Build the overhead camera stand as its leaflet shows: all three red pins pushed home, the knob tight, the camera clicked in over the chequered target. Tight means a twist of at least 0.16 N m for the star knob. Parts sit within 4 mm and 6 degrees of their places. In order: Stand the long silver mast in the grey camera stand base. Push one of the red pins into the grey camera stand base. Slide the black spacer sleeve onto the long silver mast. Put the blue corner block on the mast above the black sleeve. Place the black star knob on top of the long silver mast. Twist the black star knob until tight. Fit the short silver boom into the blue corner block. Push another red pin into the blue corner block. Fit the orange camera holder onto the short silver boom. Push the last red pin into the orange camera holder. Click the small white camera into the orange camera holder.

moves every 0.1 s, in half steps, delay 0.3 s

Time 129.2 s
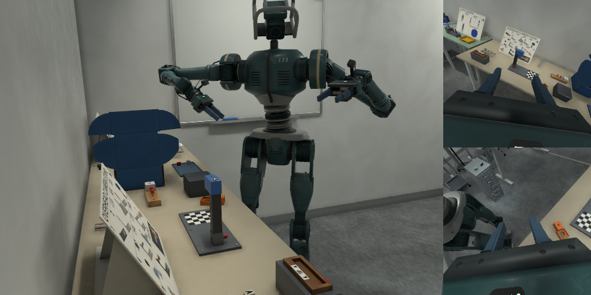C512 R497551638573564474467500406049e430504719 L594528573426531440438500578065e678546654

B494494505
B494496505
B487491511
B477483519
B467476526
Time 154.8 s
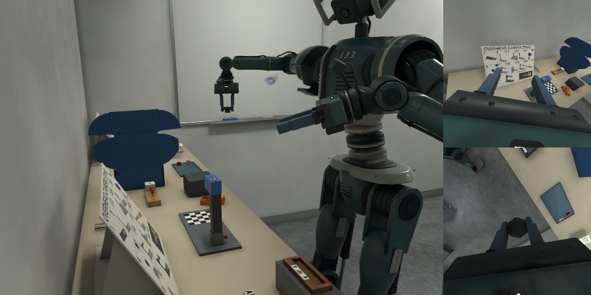C512 R506548673500600502400500509036e580496670 L531528439407531522523500597065e649546425

R493510379497460499500
R491508380499462498500
R492508382500462500500
R492508382498462501500
R494510381497460499500
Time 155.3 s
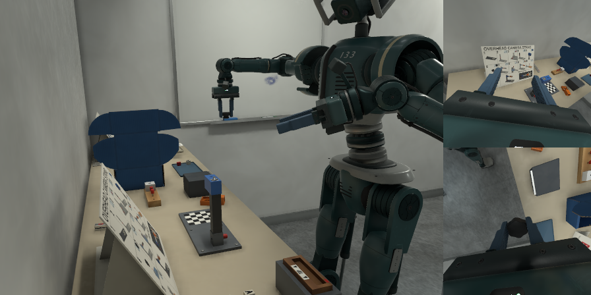C512 R504550641501600501404501473036e572499669 L531528439407531522523500597065e649546425

R494510381497460499500
R492508382498462501500
R494508381500462500500
R494508381500462500500e409520437
R492508384498462501500
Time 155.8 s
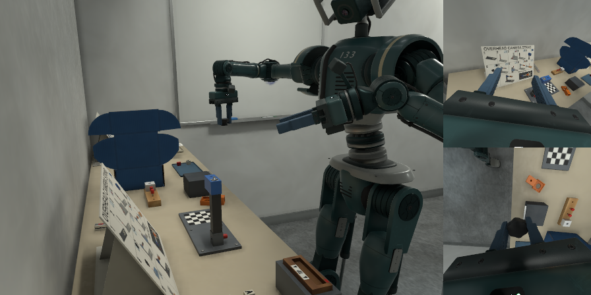C512 R501553609501600500420501440036e552504663 L531528439407531522523500597065e649546425

R492508384498460501500
R494510381498460501500
R494510381498462501500
R492508382500462500500
R492508382500462500500
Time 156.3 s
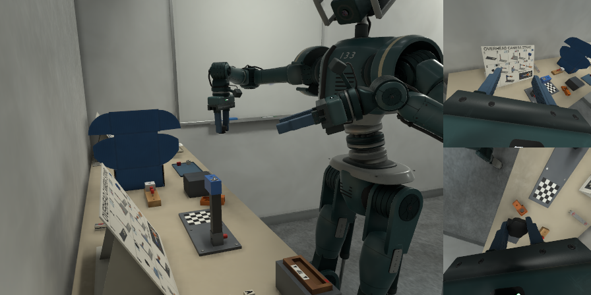C512 R499555577501600500446501416036e528510645 L531528439407531522523500597065e649546425

R494510381498462501500e458506394
R494510381498460501500e467498395
R492508382498460501500
R492508382498462501500
R492508382498462501500
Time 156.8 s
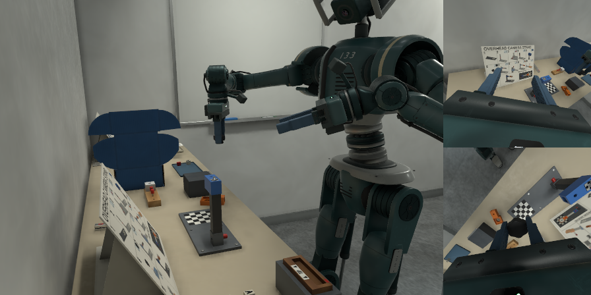C512 R497558548502600501476501403036e512514616 L531528439407531522523500597065e649546425

R492508384498462501500
R491510391498464501500
R492516414497472503500
R495524438497480503500
R495532468498488501500
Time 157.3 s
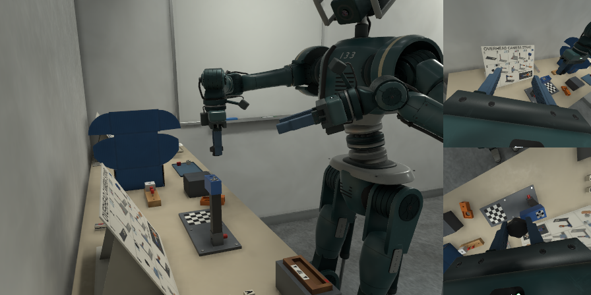C512 R496561513502600500516500401036e509514585 L531528439407531522523500597065e649546425

R496532489
R498524501
R500514500
hold
R500502500
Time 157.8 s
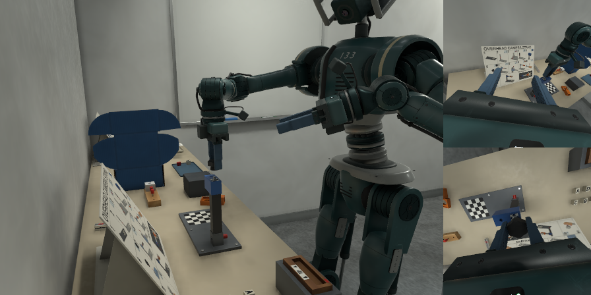C512 R494567498502600500532499405036e512516571 L531528439407531522523500597065e649546425

hold
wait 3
R501500502
hold
hold
hold
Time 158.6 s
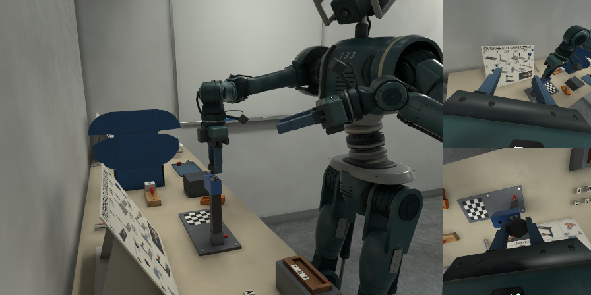C512 R494569498502600499532499405036e512517571 L531528439407531522523500597065e649546425

R498506507502500499500e498492507
R496512512501500497500e498500505
R495514510e498504507
R498516505e500510500
R500514500e502510499
R502514499e501506497
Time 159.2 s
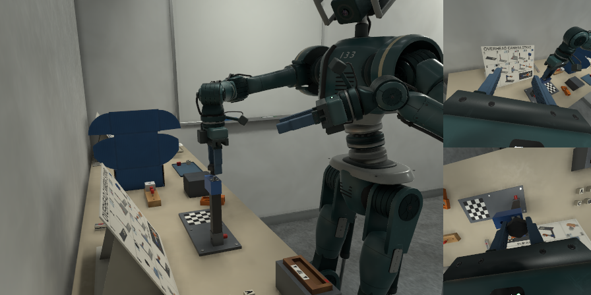C512 R494570500502600500532500405036e512516572 L531528439407531522523500597065e649546425

hold
R501512502502500499500
hold
hold
R501504502
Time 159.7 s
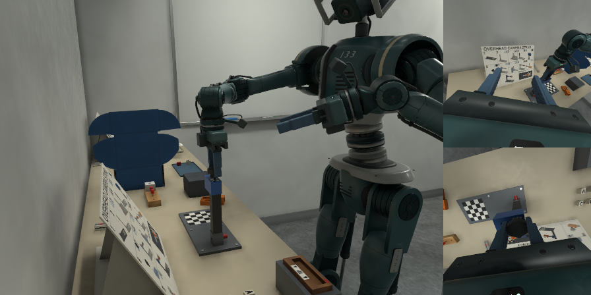C512 R494572500502600500532499405036e512518572 L531528439407531522523501597065e649546425

R500498500
R500494500
R500490500
hold
hold
hold
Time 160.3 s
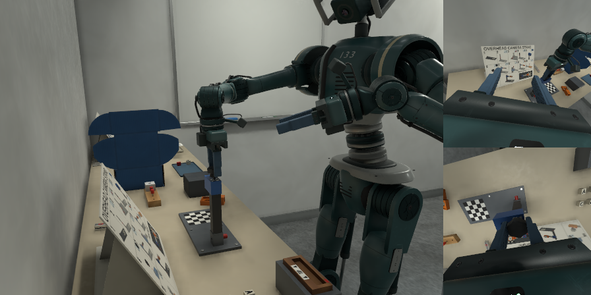C512 R494572500503600500532500405036e512517572 L531528439407531522523500597065e649546425

hold
R501502497
R501508497
R500510500
R500508500
hold
R500500500
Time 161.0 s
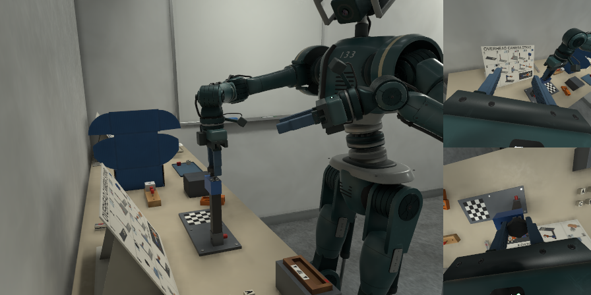C512 R494572500503600500532499405036e512517572 L531528439407531522523500597065e649546425

hold
R500498500499508498500
R500500500499548498500
R502500499500592500500
R501500497500612500500e500508500
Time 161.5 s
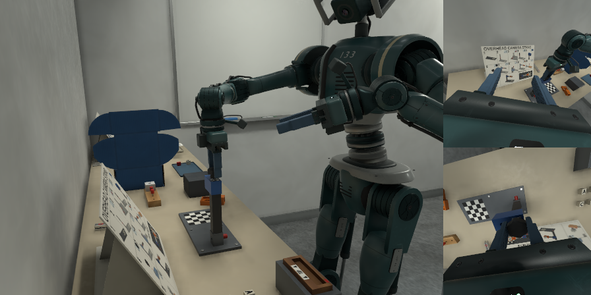C512 R494573500503600500532499405036e512518572 L531528439407531522523500597065e649546425

R501500496500616500500
R501500496500616500500
R501500496500616500500e503508501
R499500496498616501500
R499500496498608501500
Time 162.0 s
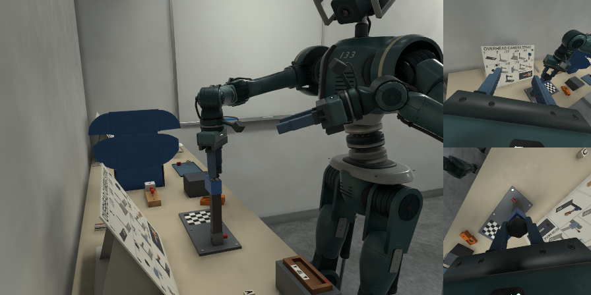C512 R494573500503600499467500406036e512520572 L531528439407531522523500597065e649546425

R500500500499568498500
R500500500500526500500
hold
R500500500500500500500
R500500500500500500514
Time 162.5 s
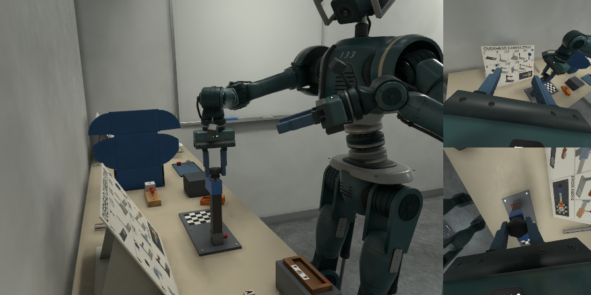C512 R494573499501600497402501481036e513523572 L531528439407531522523500597065e649546425

R500500500500500500511
hold
hold
R500500500500492500500
R498500501502452499500
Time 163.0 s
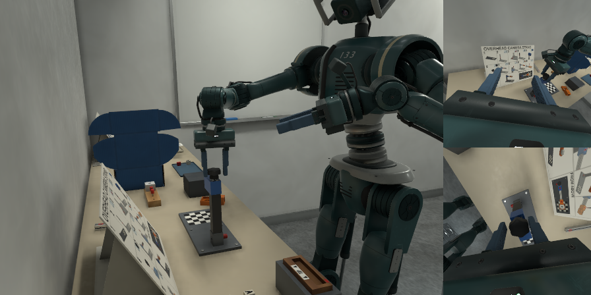C512 R494573499501600497401500484047e513523572 L531528439407531522523500597065e649546425

R499498503503410501500e496482499
R499498503503390503500
R499498503503386503500
R498498501503386501500
R498498501502384499500
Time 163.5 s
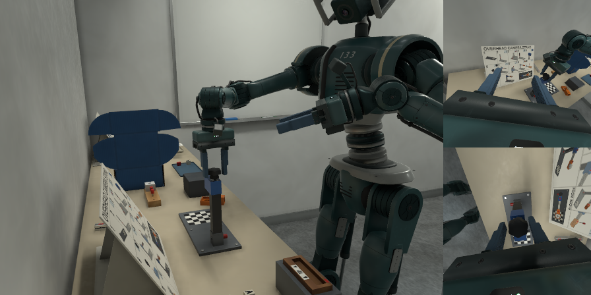C512 R494573499501600498412500452047e513521572 L531528439407531522523500597065e649546425

R499500503502384499500e497484503
R501500502500384500500
R500500500500384500500
R500500500500384500500
R500500500500386500500
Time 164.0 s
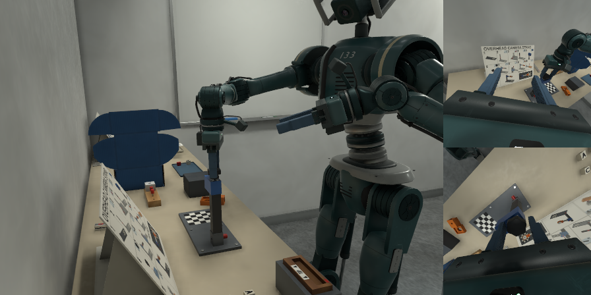C512 R493572500501600500500500400047e512518572 L531528439407531522523500597065e649546425

R500500500501386502500e498488501
R500500500501386502500
R500500500500384500500
R500500500500384500500
R498500501500384500500
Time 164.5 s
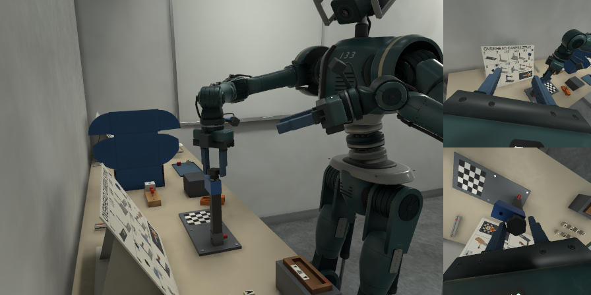C512 R493572500501600500588499452047e512516572 L531528439407531522523500597065e649546425

R500500500500386500500e498488501
R500500500500384500500
R500500500501384502500
R500500500501386502500
R500500500500386500500
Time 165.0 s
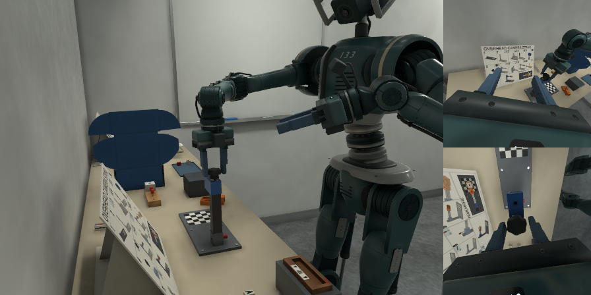C512 R493572500501600500590499544047e511514572 L531528439407531522523500597065e649546425

R500500500500384500500e499492496
R500500500500384500500
R500500500501384502500
R500500500500386500500
R500500500500392500477e499492503
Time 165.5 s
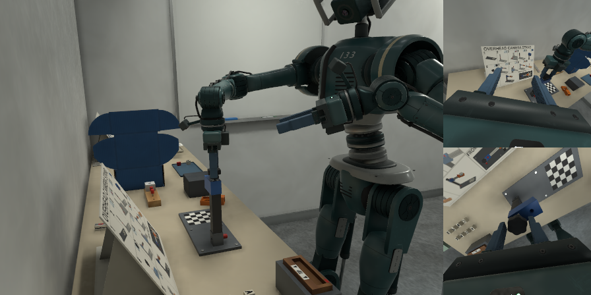C512 R493572500501600500505500600047e511513572 L531528439407531522523500597065e649546425

R500500500500432500500
hold
hold
R500500500500508500500
R500500500500548500500
